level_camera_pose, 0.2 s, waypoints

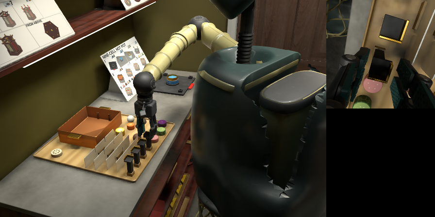R -90 731 1154, 0 100 0, -93 0 38, 43. Base. Camera 828, -1 47 88, 100 3 0
R477683539500600500407500538043 B500500500

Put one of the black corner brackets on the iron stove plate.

R478686539
